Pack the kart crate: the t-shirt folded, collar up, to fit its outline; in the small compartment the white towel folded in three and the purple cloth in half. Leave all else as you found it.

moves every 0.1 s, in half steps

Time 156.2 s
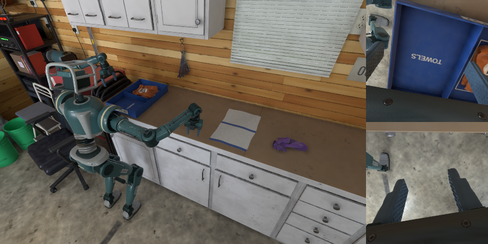C538 R508719488495600508596507472056e448684452 L339688627500600500547500588110e266654621

R500488323489526495500e447486435
R490484344491522495500e450486445
R484482367491518495500e453484455
R483484393492514497500
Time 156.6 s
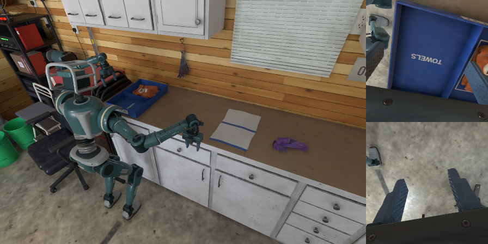C538 R505715455499600503590502457056e437681440 L339688627500600500547500588110e267654621

R484486419494512499500
R487490447496508498500
R493494473
R499498494498500500500
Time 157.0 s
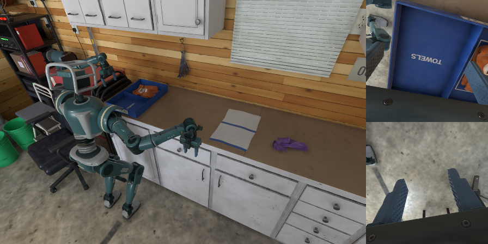C538 R503713445500600501588500453056e432680436 L339688627500600500547500588110e267654621

hold
hold
hold
B498498500
R500500500 B493494500
